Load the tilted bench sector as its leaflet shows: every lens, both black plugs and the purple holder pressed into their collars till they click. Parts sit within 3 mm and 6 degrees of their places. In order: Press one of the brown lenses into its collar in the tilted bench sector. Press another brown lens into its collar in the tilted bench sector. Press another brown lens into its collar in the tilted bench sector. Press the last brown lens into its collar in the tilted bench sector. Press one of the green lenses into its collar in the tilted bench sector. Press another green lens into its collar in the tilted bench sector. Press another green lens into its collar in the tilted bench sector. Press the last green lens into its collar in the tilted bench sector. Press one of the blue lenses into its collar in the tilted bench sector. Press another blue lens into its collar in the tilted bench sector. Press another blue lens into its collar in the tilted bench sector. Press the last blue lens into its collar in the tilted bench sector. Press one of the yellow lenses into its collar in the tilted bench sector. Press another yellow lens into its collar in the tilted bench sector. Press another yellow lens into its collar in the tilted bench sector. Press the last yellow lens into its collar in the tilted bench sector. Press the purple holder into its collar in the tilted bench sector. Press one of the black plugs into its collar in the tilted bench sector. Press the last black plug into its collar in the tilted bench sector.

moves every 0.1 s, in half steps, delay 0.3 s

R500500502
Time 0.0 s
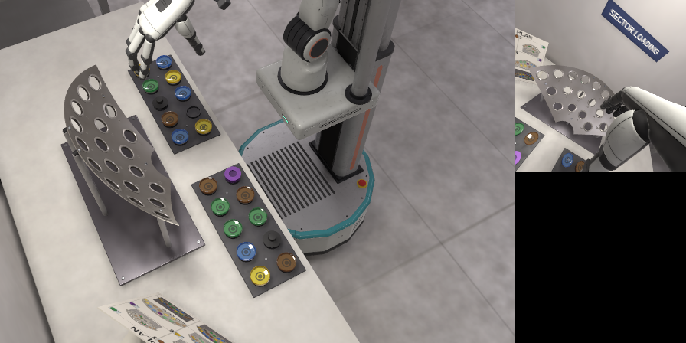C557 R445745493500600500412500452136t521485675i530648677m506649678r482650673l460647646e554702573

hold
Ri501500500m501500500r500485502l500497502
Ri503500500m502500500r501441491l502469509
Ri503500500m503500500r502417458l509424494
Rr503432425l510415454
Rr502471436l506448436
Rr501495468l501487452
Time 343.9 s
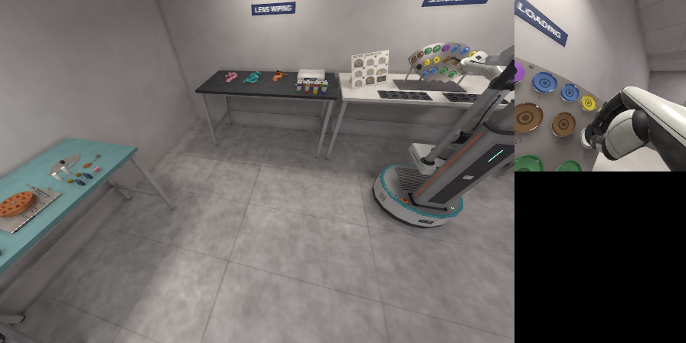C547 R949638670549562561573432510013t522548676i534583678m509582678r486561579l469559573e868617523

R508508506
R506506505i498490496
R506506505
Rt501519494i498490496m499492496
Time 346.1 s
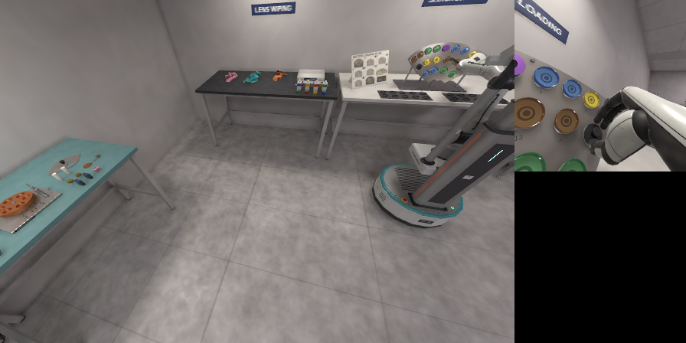C547 R950639672549562561573432510038t521538677i533599678m509595678r486558589l470556581e869618527

R452436437t500497500i500502500m500503500l500500501
R449436437t500493500i500506500m500507500
R452438440t500490500i500510500m500510500
R459446447t500485500i500515500m500515500
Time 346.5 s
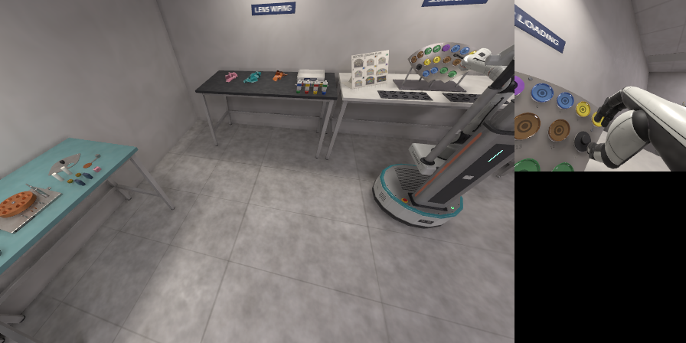C547 R941628661550561561573432509050t521531677i534602678m509602678r486557593l470555584e866616515

R468458459t500483500i500517500m500516500
R479472472t500483500i500517500m500517500
R488484483t500483500i500517500m500517500
R495492494t500483500i500514500m500517500
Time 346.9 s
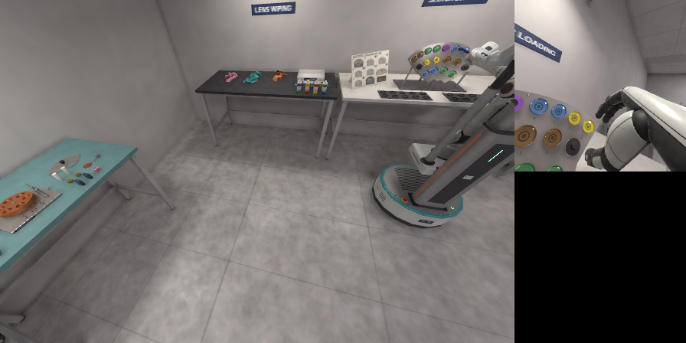C547 R932616649550561561573432509077t521518677i534616678m509616678r486557594l469556585e864617502

Rt501485500i500516500m500516500
Rt500486498i499509500m500513500
Rt500492498i499506499
Ri500503499
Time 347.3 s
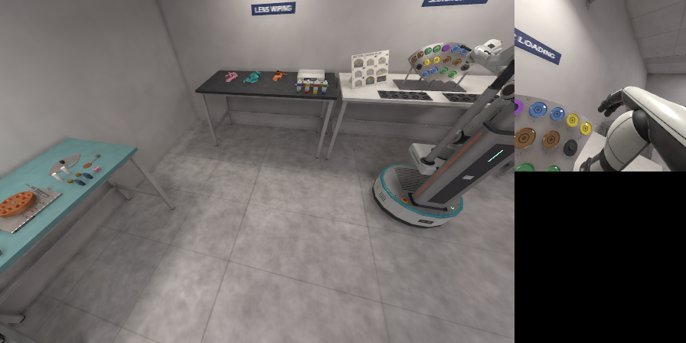C547 R929613645549562561573432510128t521492677i534641678m509641678r486557594l469556585e864618499

hold
hold
hold
hold
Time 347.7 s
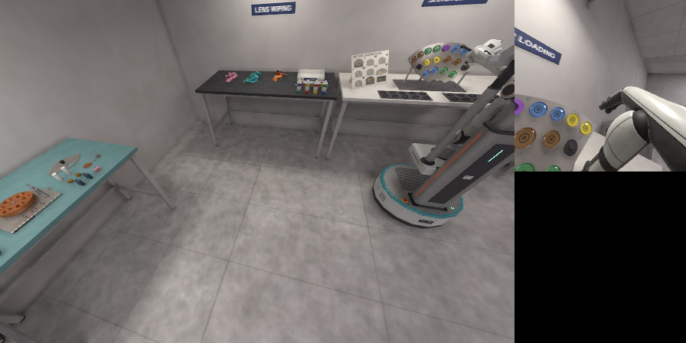C547 R929613646549562561573432510136t521484675i533647678m509648678r486557594l469556585e864618499

hold
hold
hold
hold
